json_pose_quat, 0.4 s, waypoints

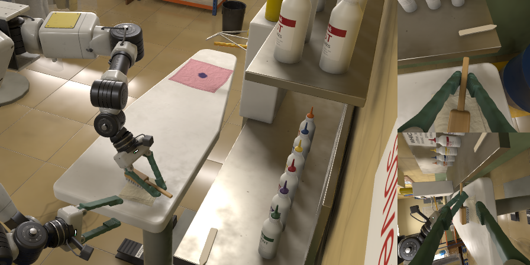R 662 -78 94, 34 88 -32, 3 -35 -94, 50. L 709 92 41, 64 -7 -77, -26 -96 -13, 10. Camera 1134 -771 991, -27 75 -61, 93 37 5
{"right": {"position": [0.662, -0.078, 0.094], "rotation": [0.565, -0.806, 0.088, -0.152], "gripper": 0.050}, "left": {"position": [0.709, 0.092, 0.041], "rotation": [0.017, -0.929, 0.146, -0.340], "gripper": 0.010}}

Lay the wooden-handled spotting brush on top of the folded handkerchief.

{"right": {"position": [0.662, -0.078, 0.095], "rotation": [0.566, -0.806, 0.089, -0.151]}, "left": {"position": [0.709, 0.092, 0.035], "rotation": [0.016, -0.929, 0.147, -0.338], "gripper": 0.000}}
